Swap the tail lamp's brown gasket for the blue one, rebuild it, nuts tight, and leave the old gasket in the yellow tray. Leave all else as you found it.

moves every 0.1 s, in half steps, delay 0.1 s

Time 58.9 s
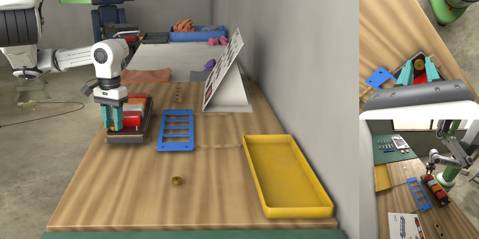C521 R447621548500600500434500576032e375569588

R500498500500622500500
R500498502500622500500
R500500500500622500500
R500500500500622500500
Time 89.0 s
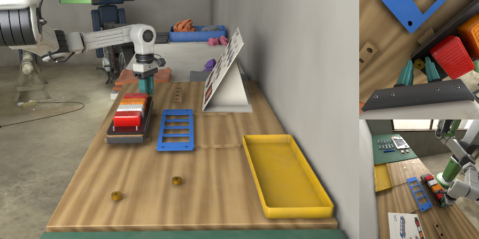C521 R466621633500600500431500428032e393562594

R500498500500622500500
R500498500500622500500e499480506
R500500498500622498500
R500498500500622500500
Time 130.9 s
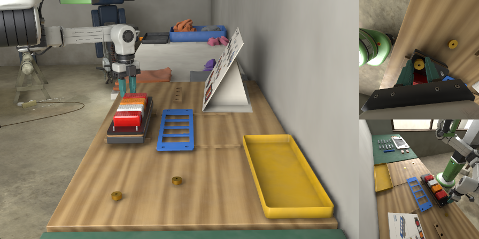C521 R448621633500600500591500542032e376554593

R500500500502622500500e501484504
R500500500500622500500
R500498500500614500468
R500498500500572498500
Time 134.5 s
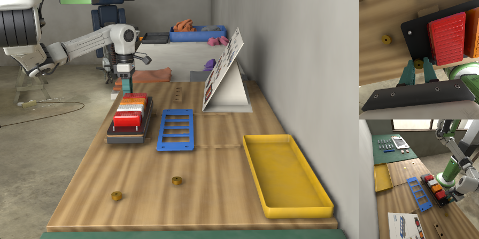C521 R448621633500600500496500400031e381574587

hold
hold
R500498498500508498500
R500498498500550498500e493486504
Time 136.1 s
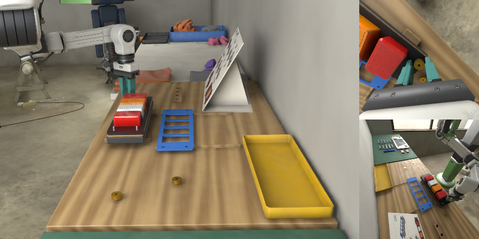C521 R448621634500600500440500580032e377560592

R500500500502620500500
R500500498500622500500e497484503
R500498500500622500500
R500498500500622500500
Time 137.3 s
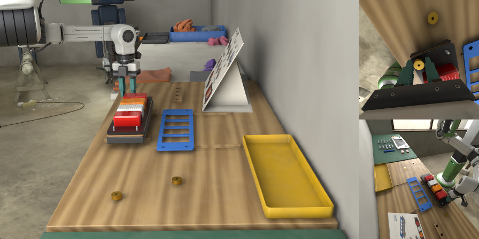C521 R448621633500600500590500457032e376552594

R500500500500528500500
hold
hold
hold
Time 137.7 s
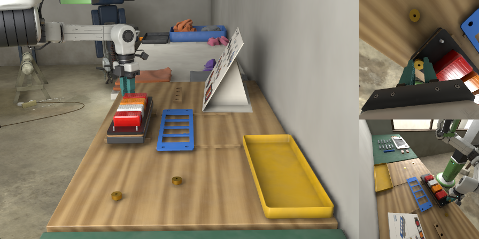C521 R448621633500600500579500438024e376551594

hold
hold
R500500500500452500500
R500500500500402500500
R500500500500380500500e499508498
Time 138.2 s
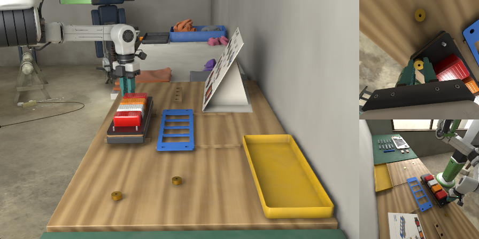C521 R448621633500600500595500468024e376553594

R500500500500378500500
R500500500500378500500
R500500500498378500500e499514496
R500500500498378500500
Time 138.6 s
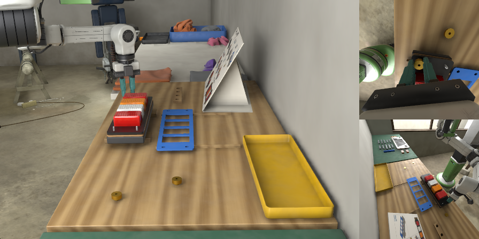C521 R448621633500600500585500553024e376555593

R500500500500378500500e500508498
R500500500500378500500
R500500500500378500500
R500500500500378500500e501516496
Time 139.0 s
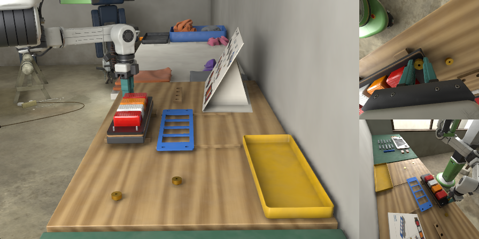C521 R448621633500600500512500599024e377558593

R500500500498378500500
R500500500498378500500
R500500500498378500500e501516494
R500500500499378498500
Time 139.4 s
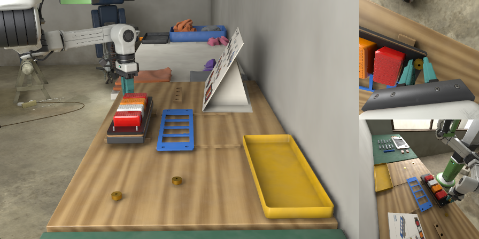C521 R448621633500600500430500572024e377561592

R500500500500378498500
R500500500500378500500e503518495
R500500500498378500500
R500500500499378498500
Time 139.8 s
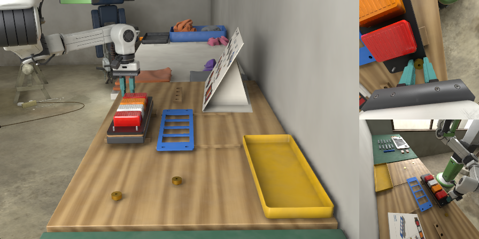C521 R448621633500600500400500491024e378565590

R500500500500378500500e504522493
R500500498500378500500
R500500498500378500500e506520493
R500500500500378500500
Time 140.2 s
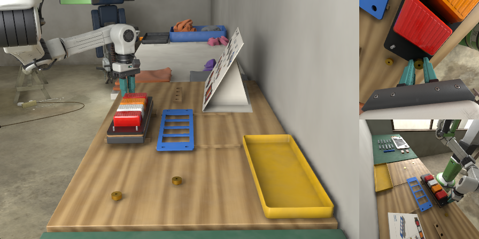C521 R448620633500600500445500416024e379570589

R500500500498388500500
R500496498500428500500
R500494500500472500500e500498500
R500492500
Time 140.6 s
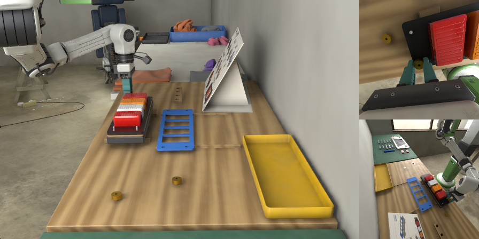C521 R448620633500600500496500400024e380573588

hold
hold
R500500500
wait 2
R500490500
R500478500500508500500
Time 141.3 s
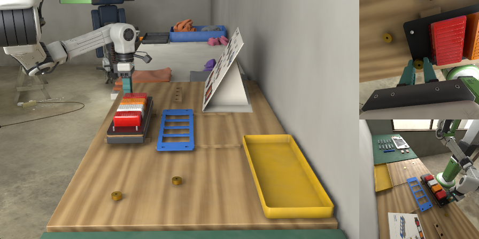C521 R448619633500600500496500400024e380573588

R500468500500548500500
R500462500500590500500e490462514
R500456502500610500500e490454516
R500456508500614500500e490448516
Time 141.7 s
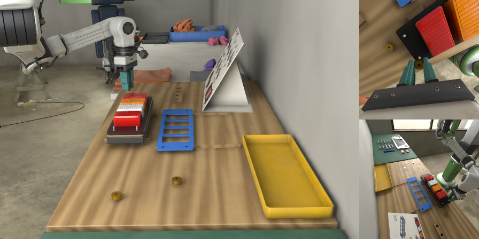C521 R448611634500600500445500416024e379566591

R500462525500614500500e496416526
R500470543500610500500e506412526
R500482553500610498500e515444516
R501498549500610498500e522476509
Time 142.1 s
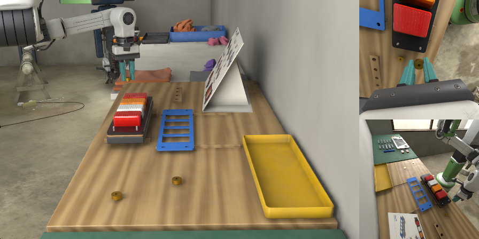C521 R448605641500600500401500483024e380551595

R500518545502608500500e525492506
R501536539502606500500e528510503
R500554533502608500500
R500564527502612499500
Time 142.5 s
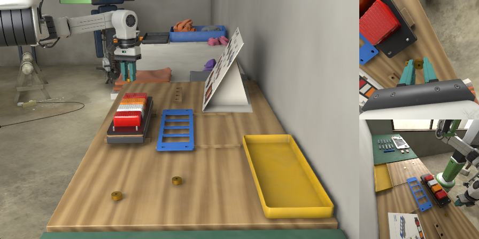C521 R449612650500600499418500558024e386552596

R500572518502616500500
R499574512502616500500e517526496
R501570506502600500500e515524495
R500562502502572499500e511522496
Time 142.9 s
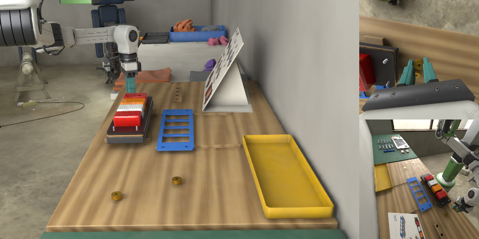C521 R449628653500600500485500599024e391558595

R500548500500542498500e511520496
R498532500500518500500
R500516500
hold
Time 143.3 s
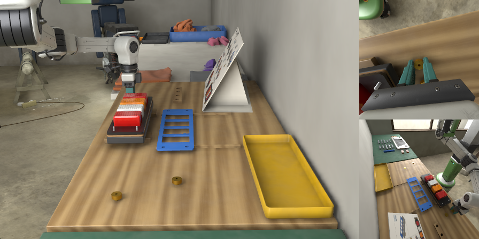C521 R448635653500600500504500600024e392561594

hold
R500502500500500500515
R500502500500500500509
hold
hold
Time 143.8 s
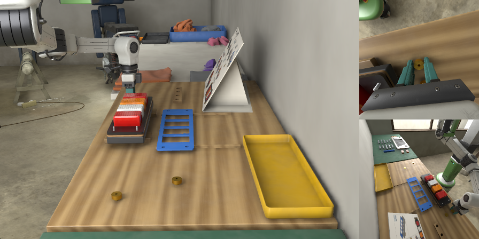C521 R448635653500600500504500600036e393561594

R500492498
R500468498
R500442500
R500422502
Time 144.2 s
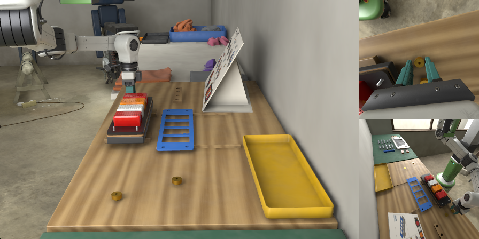C521 R449629653500600500504500600033e391558595

R500414498500504500500
R502412484500524500500
R504420466500546500540e470458505
R508438438500562500540e457468498
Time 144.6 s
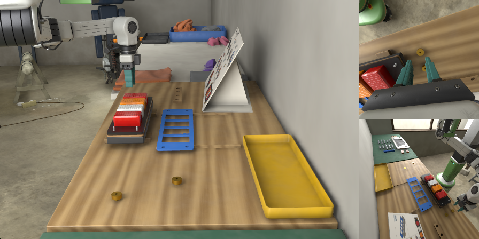C521 R449612650500600501521499598033e386550596

R513458411500570500540e458484496
R517480395498574500540e461496493
R515494393498574500540
R516500391500572500540
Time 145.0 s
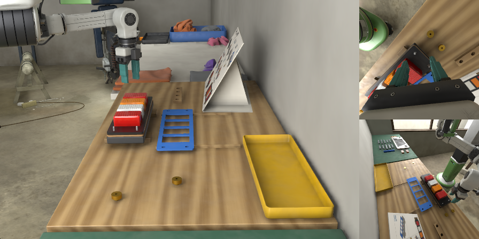C521 R452606630500600501567499574062e377548595

R518502389500572500500
R518506389498574501500e491506496
R516514397498574501500e496502499
R513526419498574500500
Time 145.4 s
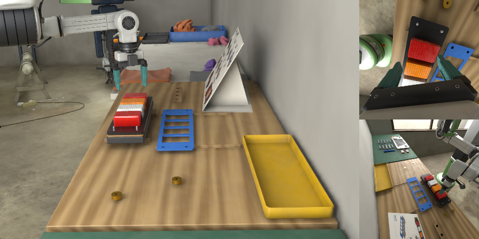C521 R456607607500600501596500530093e374549594

R509532445498566500500
R504520472500540500500
hold
hold
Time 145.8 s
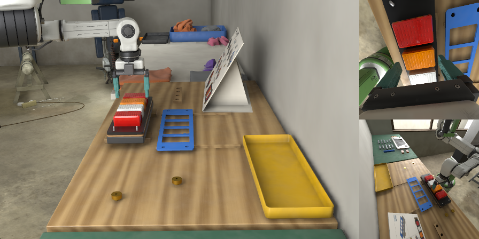C521 R457611600500600501600500498093e374551594

hold
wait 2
R500502500
hold
hold
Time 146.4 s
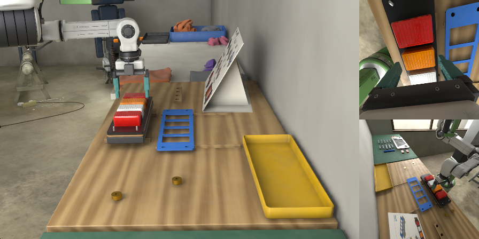C521 R457612600500600501600500499093e374552594

R500502498
R500518498
R500534500
R500542500
R500540500
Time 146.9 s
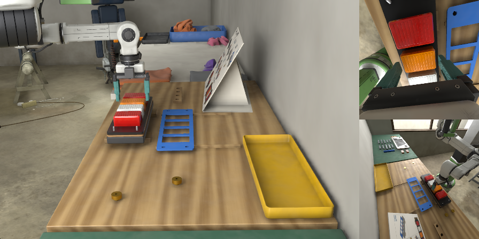C521 R457617600500600500600500499093e375555593

R500532500
R500522500
R500512500
hold
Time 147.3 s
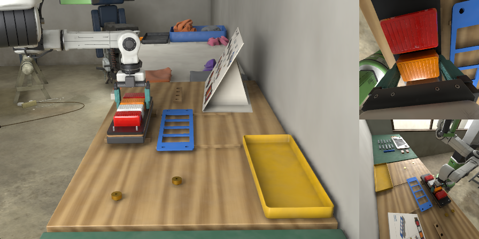C521 R457623600500600500600500499093e375558592

hold
R500500500500500500460
R500500500500500500460
R500500500500500500460
hold
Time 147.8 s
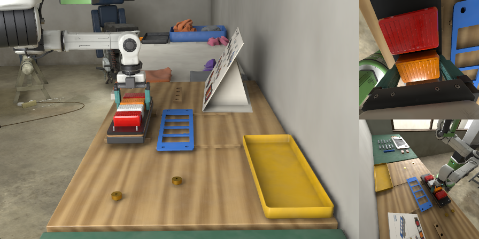C521 R457623600500600500600500499092e375558592

R500500500500502500460
R500500500500502498490
R500500500500500498490
R500492500500500500490
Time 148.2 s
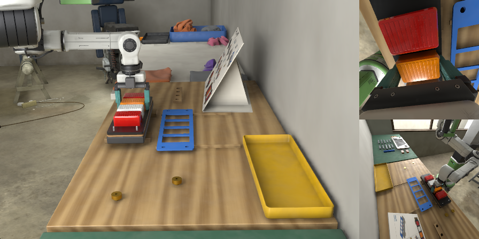C521 R457623600500600500600500498090e375558592

R500484498
R500476498e499482504
R498476500e497482503
R500476502e497484503
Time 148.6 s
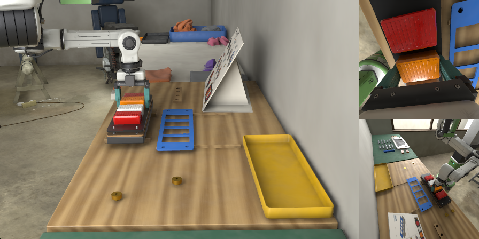C521 R457620599500600501600500498090e375555593

R500476500
R500472500498500500500
R500468500
R500462500
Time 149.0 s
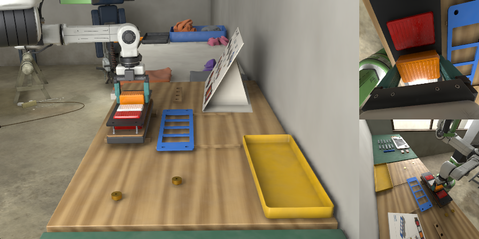C521 R457615600500600500600500498090e374553593

R500458498
R500472500
hold
hold
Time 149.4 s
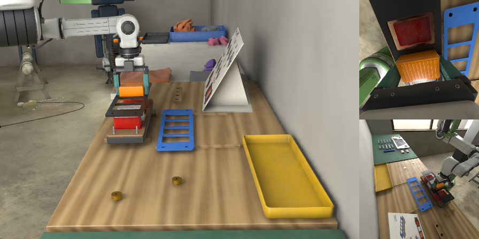C521 R457608600500600500600500498090e374550594

hold
R522494485
R549492468
R573494453e572494517
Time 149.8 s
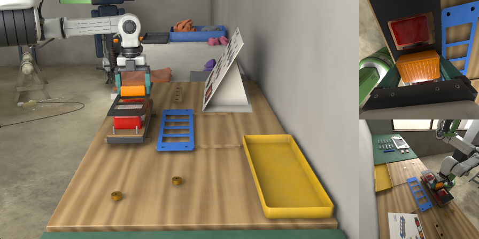C521 R462608597500600500600500498090e379550595

R586496448
R592496448
R596498449
R597498453
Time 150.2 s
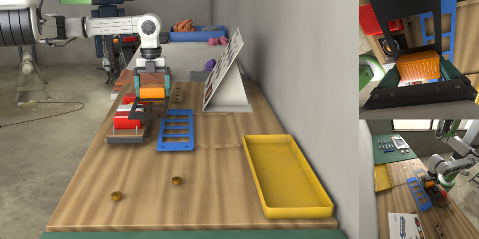C521 R481607586500600500600500498090e399550597

R600498458e604496494
R601498462e606494488
R602498467e605494482
R603498471e603496475
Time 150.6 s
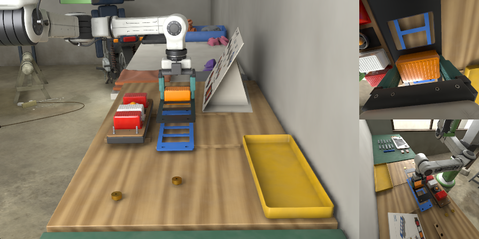C521 R502607578500600500600500498090e422550595

R604498477e600496468
R601504483e597496463
R592514487e587498461
R563530492
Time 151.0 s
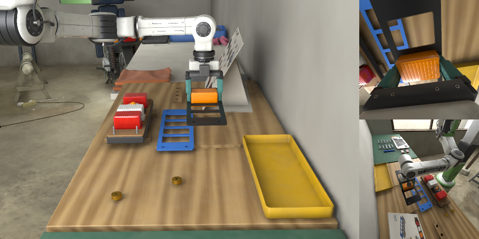C521 R525610573500600500600500498090e442549587

R533546498
R510566502
R501578502
R498576500
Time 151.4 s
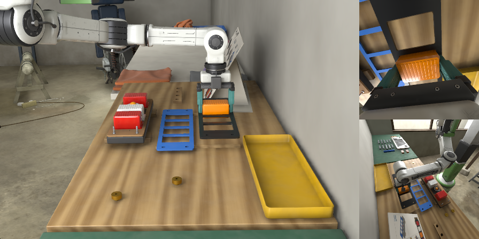C521 R528622573500600500600500498090e446556583

R498564500
R500546500e504518493
R500526500
R500508500
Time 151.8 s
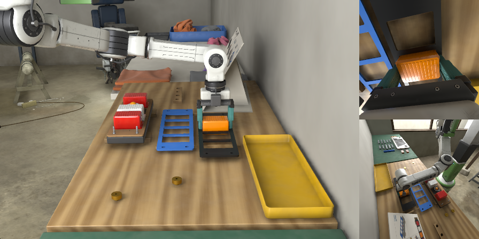C521 R528633573500600500600500498090e447561582

hold
hold
R498502500500500500514
hold
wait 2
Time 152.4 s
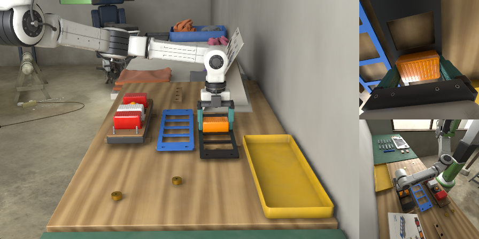C521 R528633573500600500600500498094e447561581

hold
hold
R500488502
R500460502
R498430501
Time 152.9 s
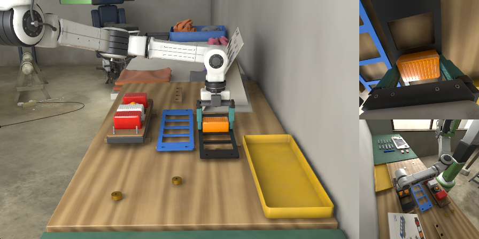C521 R528630573500600500600500498094e447559582

R493414503
R481410512e480452524
R459414525e457452533
R435432540
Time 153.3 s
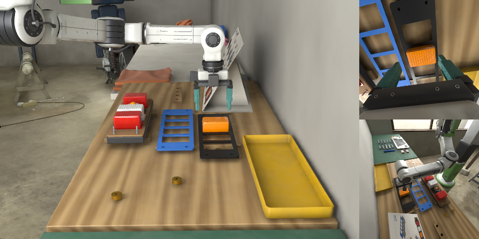C521 R523611576500600501600500498094e442550588

R418460551
R411482555
R409494556e405500529
R406500558e408498523
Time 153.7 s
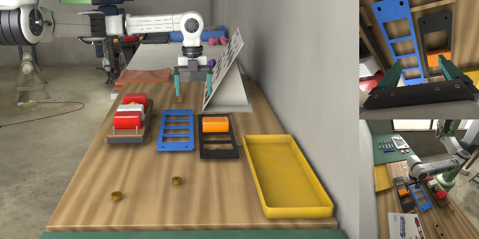C521 R505606587501600500600499498094e423548595

R406500558e403498518
R406500558e405500512
R406500558e408500507
R406500558e413500502
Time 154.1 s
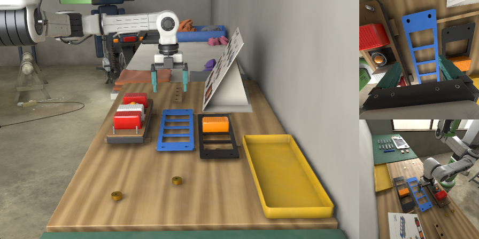C521 R485606600500600500600500498094e403548598

R407498556e412496498
R407502556e417500493
R409508556e420502489
R421518549e433504488
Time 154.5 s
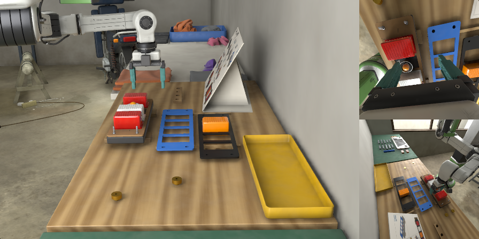C521 R466607612500600500600500498094e384548596

R440528537
R464526522500498500500
R483514510
hold
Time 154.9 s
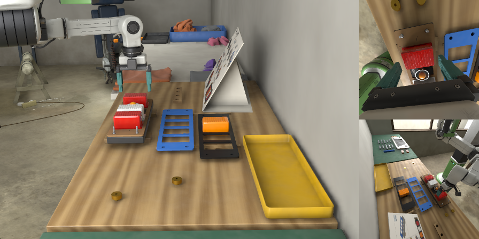C521 R457611617500600500600500499094e377550595

R500500500
hold
R500504500
R500520498
R500536498
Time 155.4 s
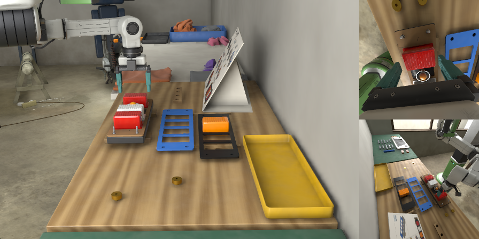C521 R457614617500600500600500499094e377551594

R502538500
R502530500
R500516500
R498506500
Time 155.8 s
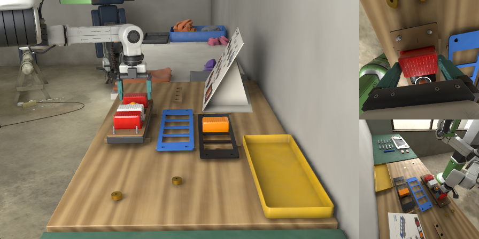C521 R457620617500600500600500499094e378555594

hold
R500500500500500500460
R500498500500500500460
R500498498500500500460
hold
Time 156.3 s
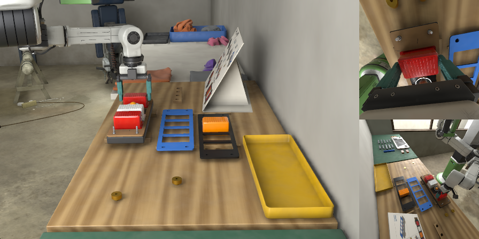C521 R457620617500600500600500499090e378555594

R500500500500500500460
R500500500500500500490
R500498500500500500490
R500490500500500500490
